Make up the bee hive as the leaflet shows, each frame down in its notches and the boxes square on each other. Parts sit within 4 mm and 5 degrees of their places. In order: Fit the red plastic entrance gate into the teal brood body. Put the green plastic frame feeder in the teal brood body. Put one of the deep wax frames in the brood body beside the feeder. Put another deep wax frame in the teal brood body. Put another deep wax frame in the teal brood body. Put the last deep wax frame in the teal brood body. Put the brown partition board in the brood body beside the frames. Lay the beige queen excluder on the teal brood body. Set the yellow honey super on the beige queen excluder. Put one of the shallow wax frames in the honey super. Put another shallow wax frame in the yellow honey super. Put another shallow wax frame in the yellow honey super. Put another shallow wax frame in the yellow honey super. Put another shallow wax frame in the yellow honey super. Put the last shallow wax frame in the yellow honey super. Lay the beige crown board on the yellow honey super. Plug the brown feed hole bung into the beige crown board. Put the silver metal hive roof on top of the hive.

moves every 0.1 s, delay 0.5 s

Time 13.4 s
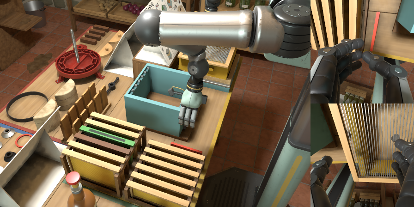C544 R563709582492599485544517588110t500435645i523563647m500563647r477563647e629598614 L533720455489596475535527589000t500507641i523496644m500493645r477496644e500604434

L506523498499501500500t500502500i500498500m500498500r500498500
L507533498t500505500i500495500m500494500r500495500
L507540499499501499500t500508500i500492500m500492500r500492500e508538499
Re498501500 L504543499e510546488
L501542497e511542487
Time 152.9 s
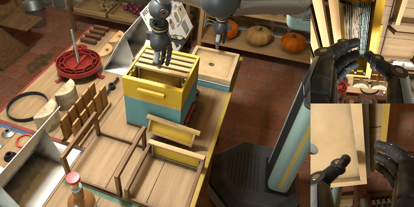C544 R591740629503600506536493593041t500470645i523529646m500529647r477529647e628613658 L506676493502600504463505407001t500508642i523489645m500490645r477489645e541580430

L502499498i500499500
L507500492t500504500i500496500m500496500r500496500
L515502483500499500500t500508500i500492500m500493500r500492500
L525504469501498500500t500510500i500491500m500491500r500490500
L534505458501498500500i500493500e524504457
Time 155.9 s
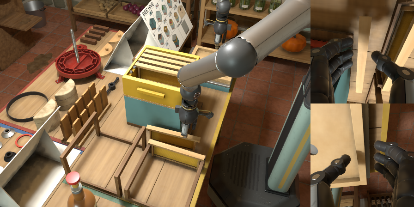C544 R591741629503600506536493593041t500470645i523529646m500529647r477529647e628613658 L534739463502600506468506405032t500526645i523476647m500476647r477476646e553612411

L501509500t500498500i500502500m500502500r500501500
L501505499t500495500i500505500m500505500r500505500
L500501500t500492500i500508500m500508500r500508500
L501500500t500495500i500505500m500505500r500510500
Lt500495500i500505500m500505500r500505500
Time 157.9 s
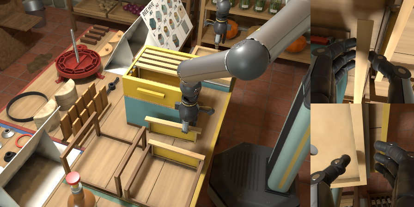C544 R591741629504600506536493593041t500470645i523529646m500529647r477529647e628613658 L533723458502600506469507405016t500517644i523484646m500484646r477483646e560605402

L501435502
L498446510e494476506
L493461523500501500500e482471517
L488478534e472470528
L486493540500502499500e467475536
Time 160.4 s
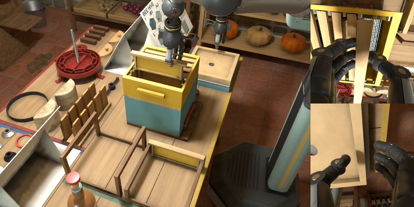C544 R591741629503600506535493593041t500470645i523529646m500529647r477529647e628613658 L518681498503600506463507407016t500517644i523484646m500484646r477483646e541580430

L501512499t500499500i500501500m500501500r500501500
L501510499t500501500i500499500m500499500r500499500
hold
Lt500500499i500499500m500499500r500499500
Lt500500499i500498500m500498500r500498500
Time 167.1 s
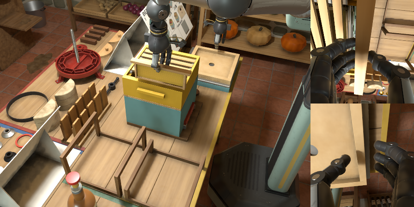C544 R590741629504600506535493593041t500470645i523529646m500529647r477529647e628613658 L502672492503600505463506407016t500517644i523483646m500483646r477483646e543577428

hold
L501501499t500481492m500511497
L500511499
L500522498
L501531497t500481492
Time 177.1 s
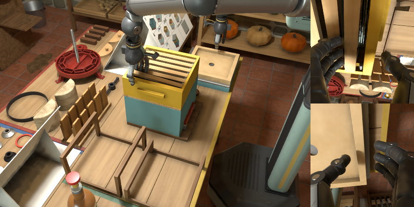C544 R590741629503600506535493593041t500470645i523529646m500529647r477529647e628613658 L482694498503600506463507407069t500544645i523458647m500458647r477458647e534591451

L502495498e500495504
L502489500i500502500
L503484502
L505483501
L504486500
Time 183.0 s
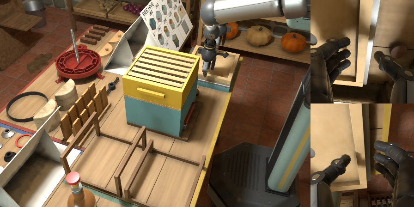C544 R590746629503600506536494593041t500470645i523529646m500529647r477529647e626616657 L569747573502600506462506408042t500530645i523471646m500471646r477471647e555632508

Rt500505500i500494500m500495500r500495500 Lt500497499i500501500m500501500r500502500
Rt500499500i500496500m500496500r500495500 Lt500490496i500505498m500504498r500505498
Rt500505498m500497499r500498499 Lt500483492i500508496m500509496r500509496
Rt500515494i500495498m500493497r500493497 Lt500478490i500512496m500512496r500512496
Rt500524490i500490496m500489496r500490496 Lt500481491r500512496
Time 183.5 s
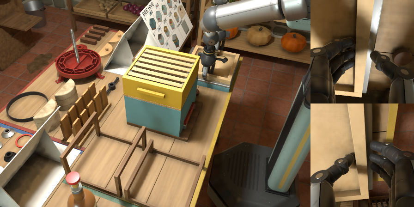C544 R590752629503600505536494593018t500480645i523517646m500516647r477517647e625620655 L569752573502600506462507408019t500519645i523482647m500482647r477482647e558637508

Rt500525488i500489495m500488495r500488495 Lt500480491i500512496m500512496r500513496
R500498498i500489496m500487495 Lm500513496
Rt500523489
hold
hold
R500491498 L501493498
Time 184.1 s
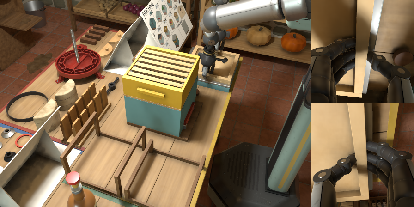C544 R590752629503600505536494593014t500482644i523515646m500514646r477514646e625620655 L569752572502600506462507408014t500515643i523483646m500483646r477483646e558637508

R500483497 L500485497
R499474493 L499474493
R497465488 L497464489
R495457484t500522490i500490496r500489496 L495457485
R494451482 L495451484e478472482
R493448482 L495448483e479469482
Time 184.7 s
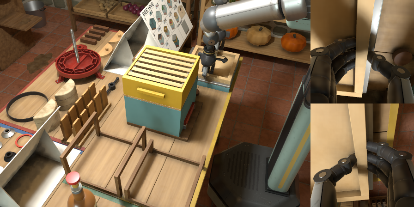C544 R590749628503600506536494593014t500483644i523515646m500514646r477514646e626618656 L569751572502600506462507408014t500515643i523483646m500483646r477483646e556635506

R494449482 L495449483e482470482
R494449482 L495450483e485471483
R494449482 L495449484e486469481
R495450481 L495449484500500499500e488464484
R494450480e484472496 L495450483e489454484
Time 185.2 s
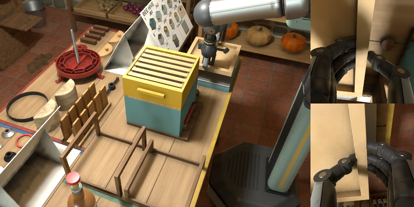C544 R587725621502600506536494593014t500483644i523515646m500514646r477515646e628608659 L566726564502600507462507408014t500515644i523483646m500484646r477484646e544622496

R491453476e477465491 L492452478e491448481
R487458470e469463485 L489458473e494456474
R482470461e459470477 L484470464e494473463
R476482453e449473468 L478482455e496485451
R472492448e446482461 L474492450e498492446
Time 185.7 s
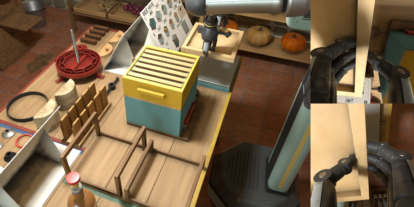C544 R584700613502600506536494593014t500483644i523515646m500515646r477515646e624595659 L562701556502600507462507408014t500515644i523483646m500484646r477484646e536602486

R472497447t500520491m500487495e450493459 L473498449e501496445
R473498447e455500458 L473499449e505498446
R474498449e460501457 L474499450e509498448
R475499449e464498453 L475499450e511499450
R474498449e468491449 L475498450e514499453
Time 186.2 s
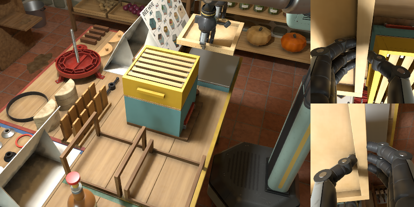C544 R574684594502600506536493593014t500483644i523515646m500515647r477515646e601579645 L553685537502600507462507408014t500516644i523483646m500484646r477484646e534587463

R473498449e472494448 L474499449e517499455
R473499451e477502452 L474500451e518501462
R470499454499500500500e481506453 L470500455e515501469
R466499462e485506456 L466499462e512500479
R462499477 L462500477
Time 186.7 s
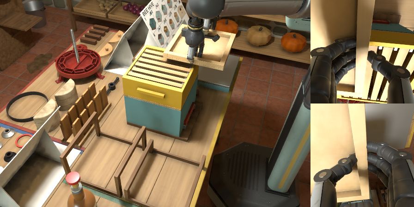C544 R559684565503600506536493593014t500483644i523515646m500515647r477515646e579577619 L537685509503600506462507408014t500516644i523484646m500484646r477484646e539586433

R460500493 L459500493
R458501506 L458500505
R461501511 L461500511
R470500510 L469500511
R479499507 L478499507
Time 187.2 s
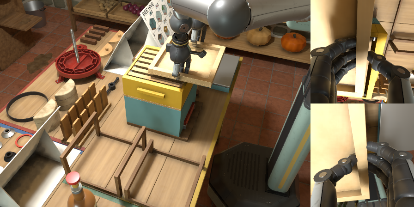C544 R541684541503600506536493593014t500483644i523515646m500515647r477515646e570579595 L520685485503600507463507408014t500516644i523484646m500484646r477484646e547586418

R490498503 L490498503500500501500
hold
hold
hold
hold
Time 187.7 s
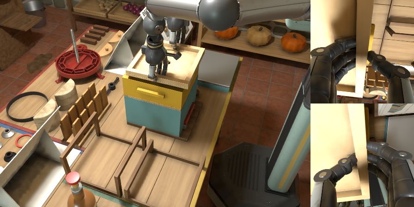C544 R520685543503600506536494593014t500483644i523515646m500515647r477515646e568582586 L499686487503600506463507408014t500516644i523483646m500484646r477484646e541587429

hold
R502499502 L501499502
R503500502 L502499503
hold
hold
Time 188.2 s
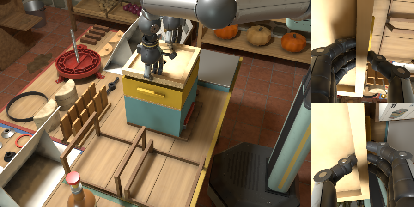C544 R519685543503600506536494593014t500483644i523515646m500515647r477515646e568582586 L498686487503600506463507407014t500516644i523483646m500484646r477484646e541587430

R502499501 L502499501
R503504501 L502504501
R504510501500501500500t500515494i500492497m500490496r500491497 L502510502501501500500t500484493i500508498m500509497r500509497e497503507
R503511501t500505498i500497499m500497499r500497499 L501511502t500495498i500503499m500503499r500503499
R502508501t500499500i500501500m500501500r500501500 L501508501t500501500i500499500m500499500r500499500
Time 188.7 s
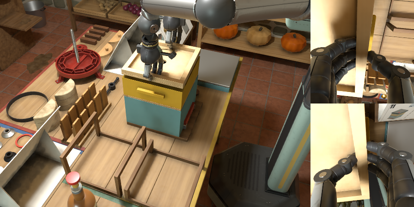C544 R519685544503600506536494593014t500483644i523515646m500515647r477515646e568582586 L497686488503600506463507408014t500516644i523483646m500484646r477484646e540587430

R502502501 L502502500
R502498501i500501500m500501500r500501500 L502498500i500499500m500499500r500499500
Rt500499500i500501500r500501500 L502497500t500501500i500499500m500499500r500499500
R502498501t500497500i500503500m500503500r500503500 Lt500503500i500497500m500497500r500497500
Rt500493500i500506500m500508500r500507500 Lt500508500i500493500m500493500r500493500
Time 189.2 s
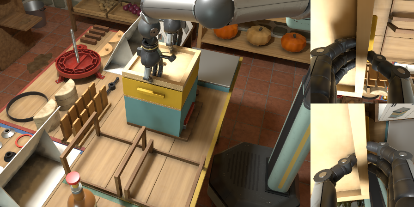C544 R519690544503600506536494593016t500482644i523515646m500515647r477515646e568584586 L497691489503600507462508408016t500517644i523483646m500483646r477483646e540588431

Rt500489500i500510500m500511500r500510500 Lt500511500i500490500m500491500r500490500
Rt500491500i500509500m500509500r500509500 L502499501t500510501m500492500
Rr500506500
hold
R502498500i500502501 L502499500
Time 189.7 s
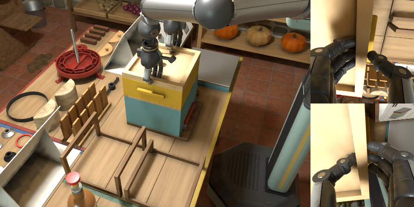C544 R519690544503600506536494593021t500479645i523518646m500518647r477518647e568584586 L497690488503600507462508408021t500519644i523480646m500480647r477480647e540588431

hold
Ri500501500
hold
L502498501
R502493501 L502493501
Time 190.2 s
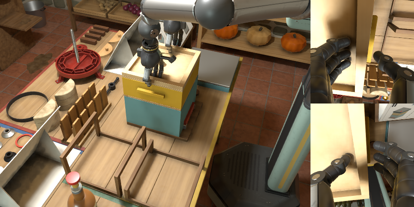C544 R519689544503600506536494593041t500470645i523528646m500528647r477528647e568584586 L497690488503600507462508408041t500530645i523471646m500471647r477471647e540588431

R502482501 L502485501
R505476502500505500500t500497500i500503500m500504500r500504500 L504477496t500504500i500497500m500497500r500497500
R512478503500513500500t500493500i500507500m500508500r500507500 L508473488t500507500i500494500m500493500r500493500
R520485505498524499500t500491500i500508500m500509500r500509500 L513476480t500510500i500491500m500490500r500490500
R527492507497535499500t500493500e506498527 L517483472t500512500i500489500m500489500r500489500
R532496509497543498500e508501532 L519488467t500512500i500488500m500489500r500488500
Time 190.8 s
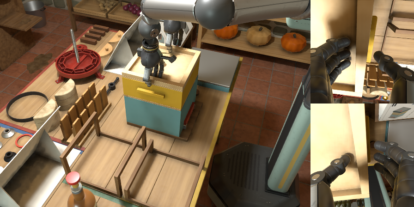C544 R520687544503600506536494593041t500469645i523529646m500528647r477529647e568582587 L498689488503600507462508408041t500530645i523471646m500471647r477471647e540587430

R535497509497546498500i500502500e510508538 L519491466t500513500i500488500m500488500r500488500
R535498509496546498500e513505540 L517492470t500513500i500488500m500488500r500488500
R535498509496547498500e515503537 L515493476t500513500i500488500m500488500r500489500
R533498508496544498500e515508534 L510495486t500510500i500491500m500491500r500491500e508497491
R531501508497539498500 L505498494
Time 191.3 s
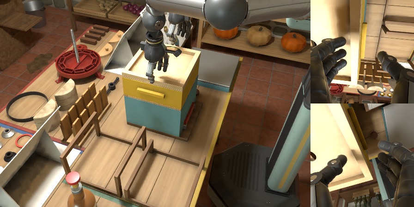C544 R529679546505600501572496569058t500462645i523537646m500537647r477537647e571579600 L503678478502600507462508408062t500540645i523460646m500460647r477460647e548583417

R523512507498530498500 L502499500
R514528504498520499500
R508545502499511499500 Li500499500
R504557501
R502564500
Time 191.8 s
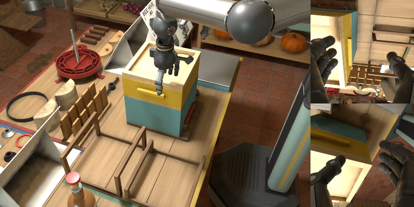C544 R547678550503599490599496490060t500460645i523538646m500538647r477538647e580583621 L510674465503600507462508408096t500557645i523444647m500444647r477444647e556583407

R502568501
R502566501
R502568502
R501567502
R501565501
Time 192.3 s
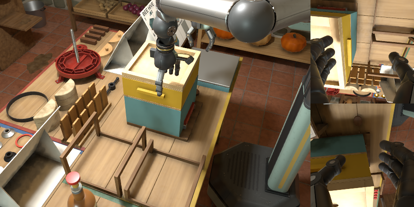C544 R552701551502599487593493465060t500460645i523538646m500538647r477538647e580601622 L510675465503600507462508408098t500559645i523442647m500443647r477443647e556583407

R501553500
R502539501
R501523502
R501508501
R501501501500501501500
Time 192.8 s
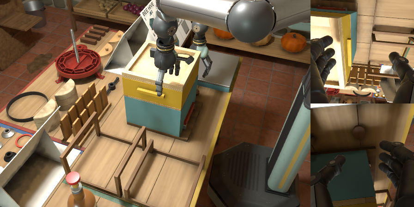C544 R552738552502599487594493465060t500460645i523538646m500538647r477538647e581625613 L510675465503600507462508408099t500559645i523442647m500443647r477443647e556583407

hold
hold
R501507499t500503500i500497500m500497500r500497500
R502515499t500505500
R502517499t500501500i500499500m500499500r500499500e500509489
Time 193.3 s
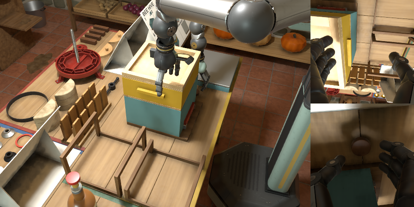C544 R552753552502599487594494465060t500460645i523538646m500538647r477538647e582632609 L510675465503600507462508408099t500559645i523442647m500443647r477443647e556583407

R501515499500500501500t500503500i500498500m500498500r500498500e500508490
R502513500500500501500t500501500i500499500m500499500r500499500e502508492
R502510501m500498500r500498500
R501505501t500504500i500495500m500495500r500495500
Rt500508500i500492500m500492500r500492500
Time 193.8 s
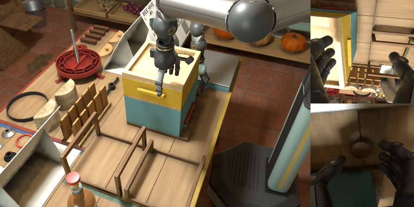C544 R553758551502599487593494465055t500463645i523536646m500536647r477536647e583635607 L510675465503600507462508408099t500559645i523442647m500443647r477443647e556583407

R501500501t500511500i500489500m500489500r500490500
Rt500512500i500489500m500489500r500489500
Rt500499500i500495500m500499500r500495500
Rt500498500i500495500r500495500
Rt500510497i500497499m500492498r500497499
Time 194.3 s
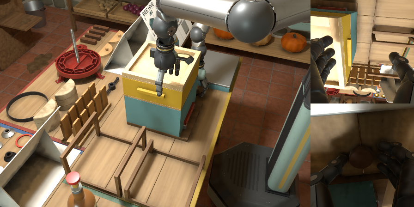C544 R553764551501599487593495465050t500465645i523533646m500533647r477533647e583638604 L510675465503600507462508408099t500559645i523442647m500443647r477443647e556583407

Rt500522493i500493497m500487496r500492497
Rt500529489i500490496m500483495r500489496
Rt500525490m500480494
Rt500523491i500492498m500477494r500491497
R501498500
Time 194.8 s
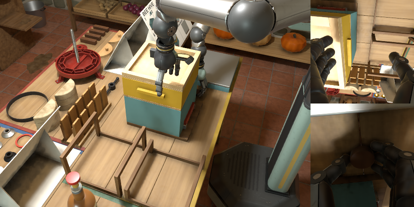C544 R553764551501599487593495465040t500470645i523521646m500528647r477521647e583638604 L510675465503600507462508408099t500559645i523442647m500443647r477443647e556583407

R501491500
R500481501
R501467501
R501454500
R501443500
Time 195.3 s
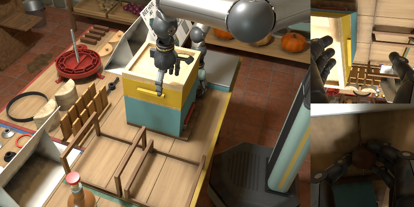C544 R553764551501599487593495465036t500476644i523518645m500530647r477518645e583638604 L510675465503600507462508408099t500559645i523442647m500443647r477443647e556583407

R501438500e493462518
R501435500e494460516
R501436500e496461514
R501435500e498461513
R501436500e499462510
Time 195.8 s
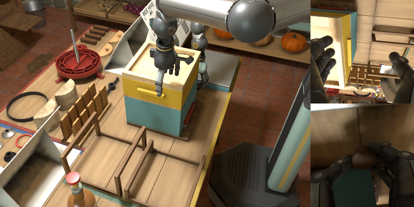C544 R553747551500599487593495465036t500476644i523518645m500530647r477518645e581626613 L510675465503600507462508408099t500559645i523442647m500443647r477443647e556583407

R501436500e501462509
R501437500e501464506
R500440499e502466505
R497448497e500469498
R487464489e493479487
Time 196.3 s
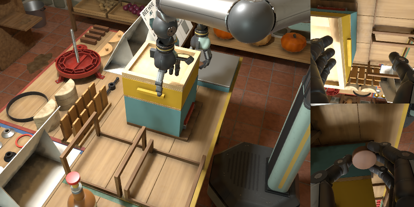C544 R553712551500599487593495465036t500476644i523518645m500530647r477518645e580604622 L510675465503600507462508408099t500559645i523442647m500443647r477443647e556583407

R474477479e486479474
R463492471e480484458
R454498464e478492449
R452502462e480500446
R452502463
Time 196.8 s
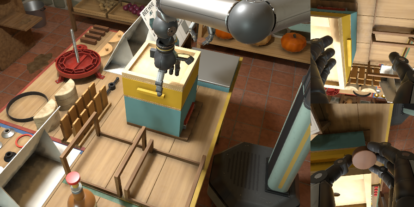C544 R551681550500599487593495464036t500476644i523518645m500530647r477518645e580587622 L510674465503600507462508408099t500559645i523442647m500443647r477443647e556582407

R458503468
R466506473499500501500
R473510479
R478513484t500522492m500476493
R483515487
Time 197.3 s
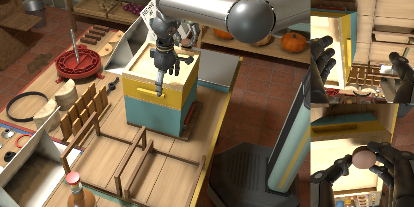C544 R527678531501599487593494465036t500476644i523518645m500530647r477518645e569583594 L510675464503600507462508408099t500559645i523442647m500443647r477443647e556583407

R486513489
R492507493
hold
hold
hold
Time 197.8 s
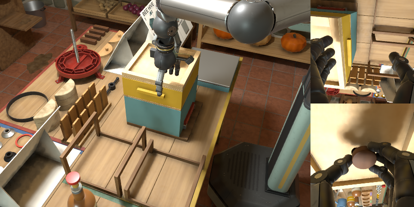C544 R510683518502599487593494465036t500476644i523518645m500530647r477518645e567590570 L510675465503600507462508408099t500559645i523442647m500443647r477443647e556583407

hold
hold
R505504503
R507508505t500517494i500494498m500482495r500494498
R506509505t500506499i500498500m500494499r500498500
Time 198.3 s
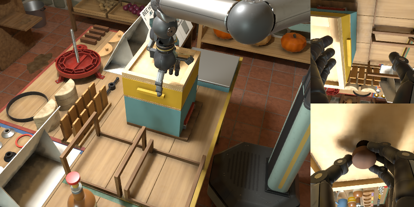C544 R507686515501599487593495465036t500476644i523517645m500530647r477518645e567593565 L510674465503600507462508408099t500559645i523442647m500443647r477443647e556583407

R503507503t500499500i500501500m500501500r500501500
R503504501
Rt500499500i500501500r500501500
R502500500t500499500i500501500m500501500r500501500
Rt500497500i500503500m500503500r500503500
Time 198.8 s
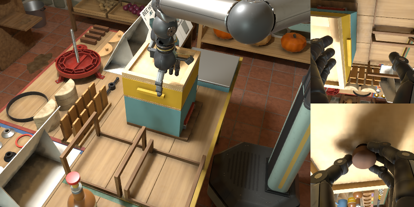C544 R508689517501599487593495465037t500475644i523518645m500530648r477518645e567594568 L510675465503600507462508408099t500559645i523442647m500443647r477443647e556583407

R502500501t500492500i500510500m500506499r500510500
Rt500486500i500517500m500507499r500517500 L501499501
Rt500484501i500514501m500505499r500513501
Rt500485501i500508501m500501500
R502498502t500488501m500498500 L502499502
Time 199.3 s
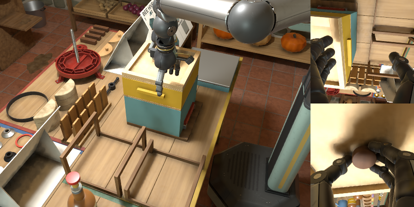C544 R508690516500599487593495465041t500473644i523520645m500532648r477520646e567595567 L510675465503600507462508408099t500559645i523442647m500443647r477443647e556583407

R502489502m500497500 L506499510
R503478502t500494500i500504500m500501500r500504500 L511499521
R506471506500498500500t500497500i500507500m500506500r500507500 L519500536501500499500
R511471514500495501500t500496500i500510500m500510500r500510500 L527500548502500499500
R521481527500490502500t500494500i500511500m500511500r500511500 L530500554503500499500e483498524
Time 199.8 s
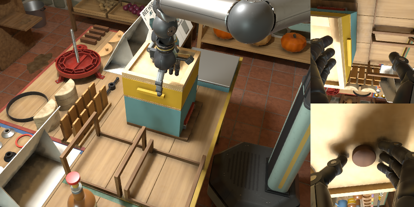C544 R508690516500599487593495465061t500460645i523536646m500539647r477536646e567594568 L510675465503600507462508408099t500559645i523442647m500443647r477443647e555583407

R530492540500485503500t500491500i500511500m500511500r500511500 L530501557503500499500e481497529
R537497549499481504500t500489500i500511500m500511500r500512500 L531501559503500499500e480499534
R540500553499479505500t500488500i500512500m500512500r500512500 L531501559503500499500e480503538
R540499553500479505500t500490500i500511500m500511500r500511500 L531501557503500499500e482502540
R541499551501479504500e526488554 L530501555503500499500
